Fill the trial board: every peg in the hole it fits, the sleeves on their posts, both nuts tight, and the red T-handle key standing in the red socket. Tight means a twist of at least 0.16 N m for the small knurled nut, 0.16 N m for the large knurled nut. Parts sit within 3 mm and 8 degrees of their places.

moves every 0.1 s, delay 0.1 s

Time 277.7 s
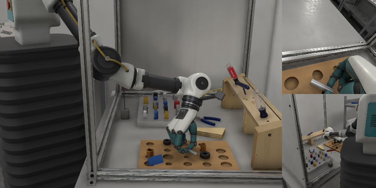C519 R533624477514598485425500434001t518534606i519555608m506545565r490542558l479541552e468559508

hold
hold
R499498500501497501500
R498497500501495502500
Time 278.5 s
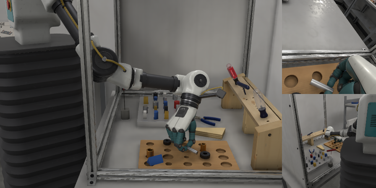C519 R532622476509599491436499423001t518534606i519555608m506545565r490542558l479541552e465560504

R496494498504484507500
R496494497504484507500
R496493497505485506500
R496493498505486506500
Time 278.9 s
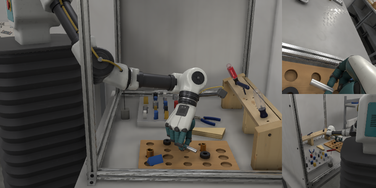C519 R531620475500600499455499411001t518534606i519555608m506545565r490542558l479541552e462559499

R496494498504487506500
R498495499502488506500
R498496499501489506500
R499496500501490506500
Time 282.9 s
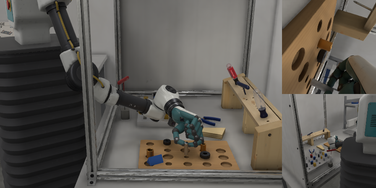C519 R532618473473541413595500470001t518534606i519555608m506545565r490542558l479541552e448570510

hold
hold
R500498501499500499500
hold
R500499501498500500500
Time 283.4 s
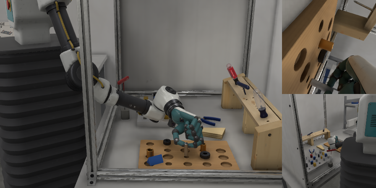C519 R532618473473541413595499470001t518534606i519555608m506545565r490542558l479541552e448570510

R500499501498500500500
hold
R499500501499500499500
R499501501
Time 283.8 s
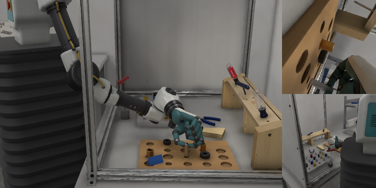C519 R533618473473539412595498470001t518534606i519555608m506545565r490542558l479541552e449570511

R499502501499500500500
R500502501
R500503502
R500502502
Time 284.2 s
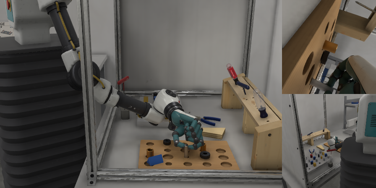C519 R533620473473538411595498470001t518534606i519555608m506545565r490542558l479541552e450570512

R500502501
R500500501
hold
hold
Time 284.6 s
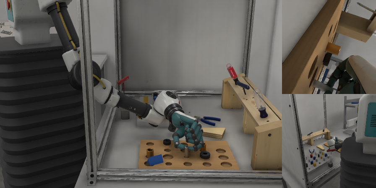C519 R533621474473538411595498470001t518534606i519555608m506545565r490542558l479541552e450570513

Rt499501499i501495497r499501500l500501500
Ri501496498
Rt500501500i500499500r500500499l501500500
Rt501499500i500501500r501499500l500499500
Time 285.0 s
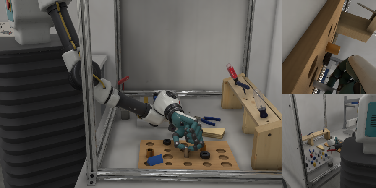C519 R533621474473538411595498470001t517534606i519556608m506545565r490542558l478541552e450570513

Rt500497500i499503500
Rt500494500i499505499
Rt499489501i499513499m500498503r500499502l501499503
Rt500494501i499511500m500499505l500499503
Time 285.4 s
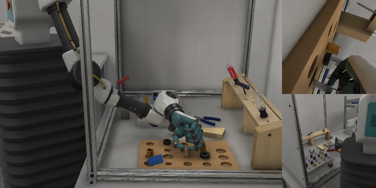C519 R533621474473538411595498470011t518527606i518562608m506544565r491541558l478540553e450570513

Rt499498500i499507500m500500506r499499506
Rm500500506l500500502
Rt500501499
Rm500500503r500500502l501500502
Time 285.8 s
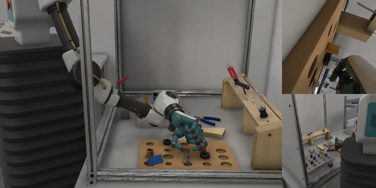C519 R533621474473538411595498470016t517525606i517569608m506543573r490540564l478539556e450570513

Rr500500502
Rl500500502
R499497501l500500503
R499491501t500503499i500497499m500500499r500501500l500500501
R500485502t500501500i500499500m500500501r500500501l500500501
R502483508504499500500t500502500i500498500m500500499r500500499
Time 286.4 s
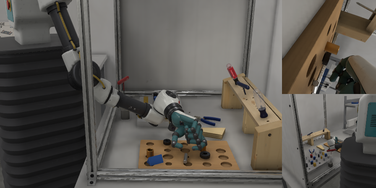C519 R533619474473538411595498470014t517527606i517568607m506544574r490540565l479539559e449570511

R503485516508497500500t500499501i500500501m500500501r500500501
R505489525511496501500t500501500i500498499m500500499r500500499
R507494531514495501500t500499500i500499500m500500501r500500501
R508496534516494501500t500501500
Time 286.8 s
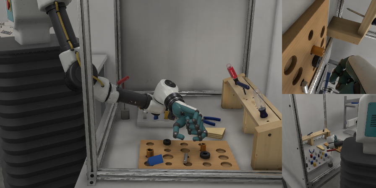C519 R535614481477549416597502474013t517527606i517566607m506544574r490540566l478539559e447570511

R509496534516494501500
R509496534516494501500
R509496534516494501500
R509496535517494501500
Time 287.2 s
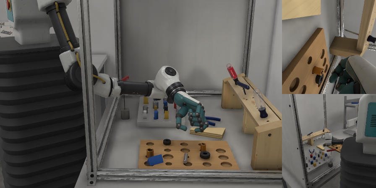C519 R539614496483567427598508484012t517528606i517566608m506544574r490540566l478539559e447571513

R509497534517494501500
R509497534516494500500
R510496534516494500500
R510496534517494501500
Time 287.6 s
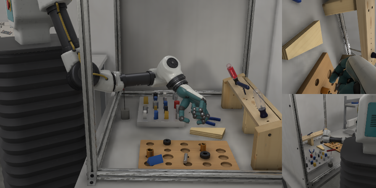C519 R544614511488582444599511495012t517528606i517566608m506544574r490540566l478539559e449571515

R509497533517494501500
R509497533517494501500
R509497533516494501500
R509496533517494501500
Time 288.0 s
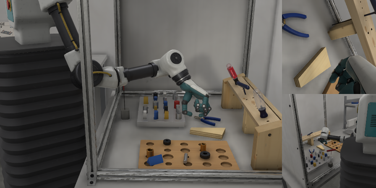C519 R548614525491593465599512507012t517528606i517566608m506544574r490540566l478539559e453570517

R508497533517494501500
R509498533516494500500
R509499533516494500500
R509498533517494501500
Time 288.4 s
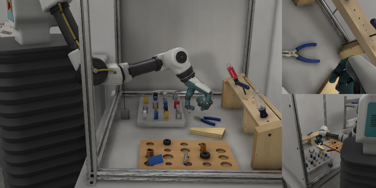C519 R552614540493599486598510518012t517528606i517566608m506544574r490540566l478539559e456569520

R509498533517494501500
R510498532516494500500
R509498531516494500500
R507498527514495501500
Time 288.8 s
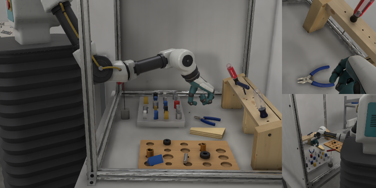C519 R557614555492599509596505529012t517528606i517566608m506544574r490540566l478539559e461567522

R506499522511496501500
R504499516508497500500
R502498512506498500500
R500498506
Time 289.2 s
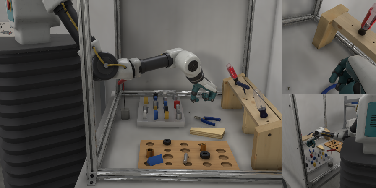C519 R560614564490597523594501535012t517528606i517566608m506544574r490540566l478539559e464566524

hold
hold
B500500497
B500499487
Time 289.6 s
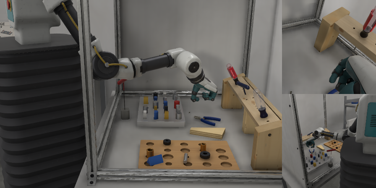C519 R560614564490596525594501535012t517528606i517566608m506544574r490540566l478539559e464566524

B500498473
R499498500 B500498459
B499497448
B499496438
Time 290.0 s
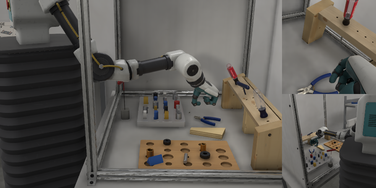C519 R559614545493596526597501524012t517528606i517566608m506544574r490540566l478539559e459566516

B499495430
B499496426
B499496426
B500496426
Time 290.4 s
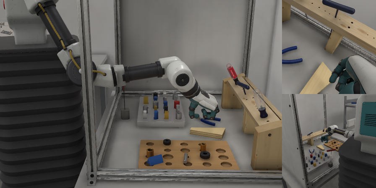C519 R550614510498596527600501503012t517528606i517566608m506544574r490540566l478539559e446566503

B500495430
B499496438
B499497449
R499498501500500499500 B500498461
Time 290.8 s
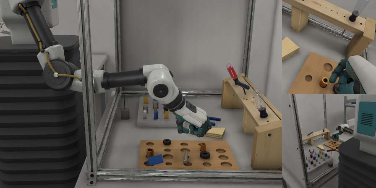C519 R536614481503596527599501485012t517528606i517566608m506544574r490540566l478539559e433566494

B500498475
B500499488
hold
hold
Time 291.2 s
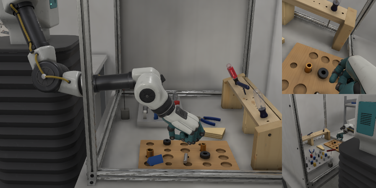C519 R532614475506596527598500480012t517528606i517566608m506544574r490540566l478539559e429566492

hold
hold
hold
R499503496499500500500
R499509492
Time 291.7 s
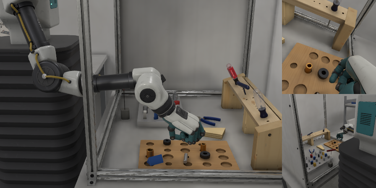C519 R532615474505596526598500480012t517528606i517566608m506544574r490540566l478539559e430566492

R498513489498500500500
R498514488
R498514490498500500500
R499514494
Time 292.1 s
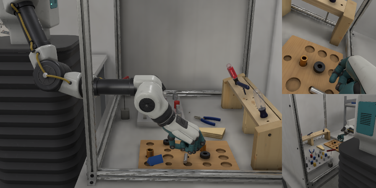C519 R532621469505597524598500480012t517528606i517566608m506544574r490540566l478539559e431565491

R499512499
R499509501499500500500
R499505501
hold
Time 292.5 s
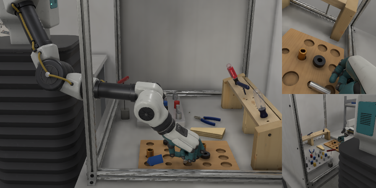C519 R531626468505597524598500480012t517528606i517566608m506544574r490540566l478539559e432564491

hold
hold
R499500502
R499502502
R499504501
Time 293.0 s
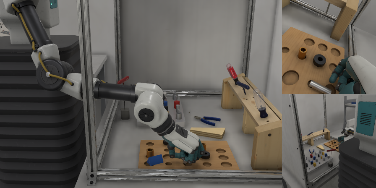C519 R531627469505597523598500480012t517528606i517566608m506544574r490540566l478539559e433564492

R499504501500499500500
R499503501
R500503501
hold
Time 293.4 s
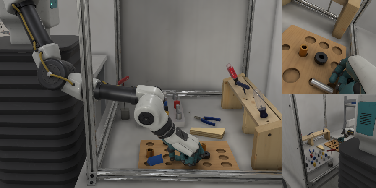C519 R531629469504597524598500481012t517528606i517566608m506544574r490540566l478539559e434564492

hold
hold
Rt500504500i500495500
hold
Rt500504500i500495500
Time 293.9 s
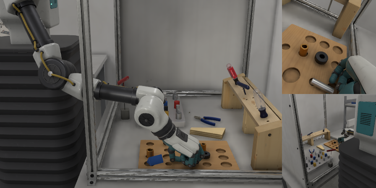C519 R532629469504597524598500481008t517530606i518563608m506544574r490540566l478539559e434564492

Ri500495500
Rt500502500i500495500
Rt500502500i500495500
Rt500503500i500495500
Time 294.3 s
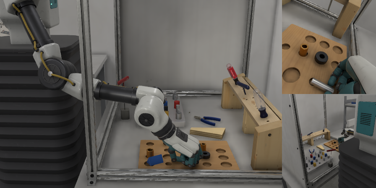C519 R532629469504597524598500481003t517533606i518558608m506544574r490540566l478539559e434564492

Rt500501500i500499500
Rt501501499i501498498m500500499r500500499
Rt501502498i501496497m500500497r500500497l501500497
hold
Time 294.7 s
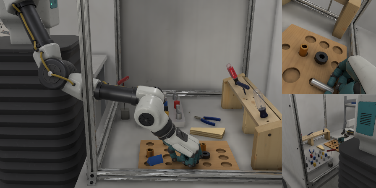C519 R532629469504597524598500481002t518534606i519557608m506544573r490540565l478539559e434564492

Rt500504498m500500497r500500497
R499498501m500500497r500500497l500500498
Ri501496499m500500497l500500498
Rm500500497r500500497l500501498
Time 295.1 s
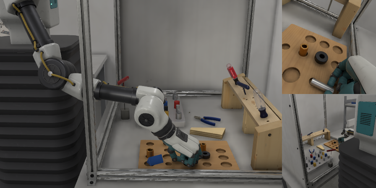C519 R532629469504597524598500481001t518534606i519556608m507544569r490540562l479539555e434564492

Rm500500497r500500497l501501498
R499495501
R499492501i500496498m500500497r500501498l500501498
R499490501
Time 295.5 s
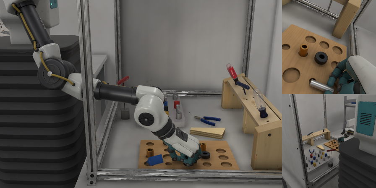C519 R531628469504597524598500481001t517534606i519556608m507544566r490540559l479541553e433564492

R499490501
R499490501m500501499r500502499
R499490501
R499490501
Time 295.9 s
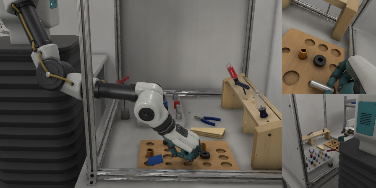C519 R531625469504597524598500481001t517534606i519556608m507544564r490542558l478541552e432564491

R500490500
hold
hold
R499498501
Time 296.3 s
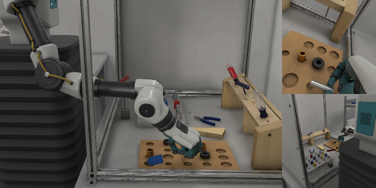C519 R532623469504597524598500481001t517534606i519556608m507545564r490542557l478541552e432564491

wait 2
R499497502498501501500
R498496502496502501500
R498495503493503502500
R497494504490504503500
